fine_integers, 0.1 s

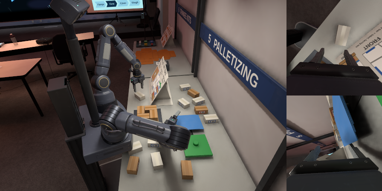R 496 -86 79, 77 63 -12, -21 8 -97, 95. L 356 314 131, -1 0 -100, 93 36 -1, 66. Base. Camera 21 -894 919, 24 79 -57, 94 -34 -7
49614,-8554,7949,-14723,8824,-5148,9528,35584,31361,13099,-17808,-25849,90,6579,0,0,0

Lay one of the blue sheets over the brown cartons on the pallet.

50059,-8734,7808,-14733,8828,-5143,9528,35584,31382,13092,-17807,-25849,94,6579,10,3,0
